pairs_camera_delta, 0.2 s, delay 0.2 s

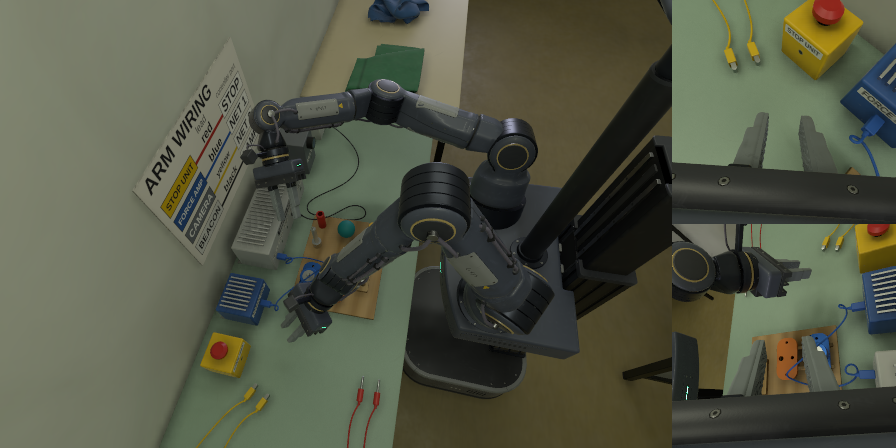R -112 -22 854, 20 96 17, -90 11 43, 33. L -111 256 873, -53 68 51, -47 -73 49, 28. Base. Camera 982, -8 -52 -85

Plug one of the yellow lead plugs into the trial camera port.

R: position x=-2 y=+1 z=-1 rotation rx=+0.2 ry=-0.3 rz=-0.1 | L: position x=-39 y=+103 z=-10 rotation rx=-3.4 ry=-14.0 rz=-19.5 grip=+3 | base forward=+0 left=+0 turn_left=+0.0
